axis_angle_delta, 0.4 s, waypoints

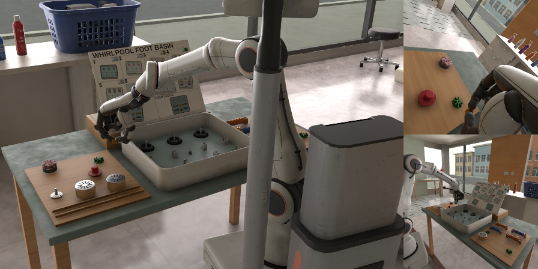R 604 339 78, 5 6 -100, 68 72 8, 0, tips 24 50 154, 27 80 157, 9 63 90, -15 60 80, -31 60 73. Base. Camera -795 582 754, 84 -34 -42, -36 -93 2

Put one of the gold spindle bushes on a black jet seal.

position: 1.4 -4.1 1.4; rotation: -0.02 0.00 -1.00 28.4; gripper: 0.0; thumb: 0.1 0.6 -0.2; index: 0.1 -0.5 -0.2; middle: 0.0 0.0 0.0; ring: 0.0 0.0 0.0; little: 0.1 0.0 0.0
